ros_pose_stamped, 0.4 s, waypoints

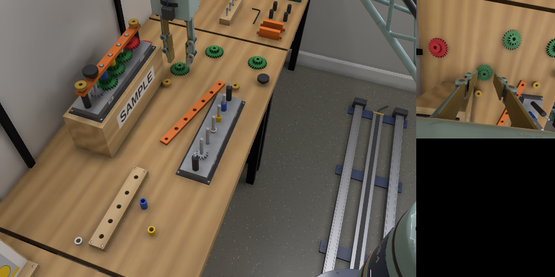R 813 -447 61, -2 2 -100, -100 0 2, 52. Camera 379 448 878, 22 -58 -78, -94 -35 0
pose: {position: {x: 0.8129, y: -0.4473, z: 0.0610}, orientation: {x: 0.708, y: -0.706, z: -0.013, w: 0.002}}
gripper: {position: 0.0520}

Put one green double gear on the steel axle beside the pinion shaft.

pose: {position: {x: 0.8173, y: -0.4495, z: 0.0568}, orientation: {x: 0.708, y: -0.706, z: -0.001, w: 0.000}}
